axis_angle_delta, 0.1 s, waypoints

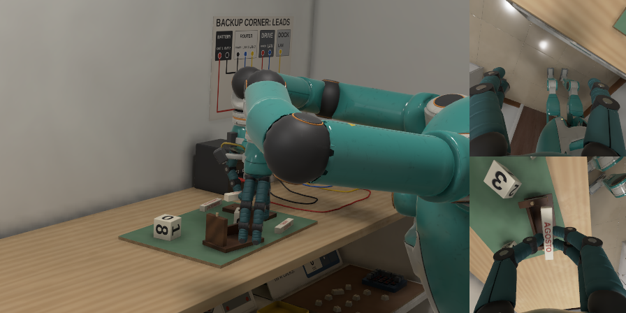R 507 -147 133, 1 0 -100, -77 63 -1, 10, tips 0 -13 145, 12 14 146, -12 14 146. L 419 160 160, 0 0 -100, 0 -100 0, 126, tips 0 75 145, 12 -74 147, -12 -74 147. Camera 208 1465 564, 19 -96 -21, -98 -20 5

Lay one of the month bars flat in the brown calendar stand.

right position: -2.1 1.9 -4.2; rotation: 0.27 0.75 0.61 1.0; gripper: 0.0; thumb: 0.0 1.0 -0.4; index: 0.0 -0.9 -0.3; middle: 0.0 -0.9 -0.3
left position: 0.0 0.0 0.0
